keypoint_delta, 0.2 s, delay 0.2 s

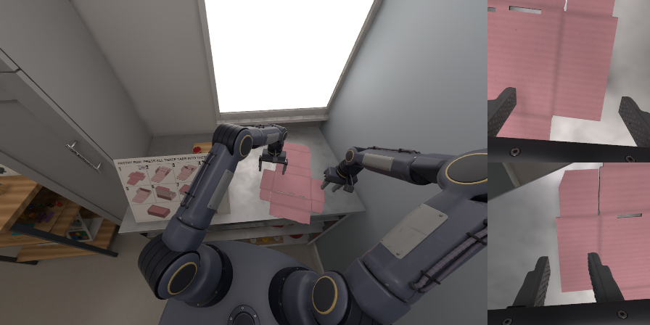R 388 658 370, -8 100 2, -97 -8 21, 40. L 146 697 496, 1 98 -18, -97 5 22, 110. Base. Head 12 52. Camera 740, 0 79 62, 100 0 0

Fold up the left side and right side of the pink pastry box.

R499517496500501499500501501 L481499474547501504468501519 B500500500
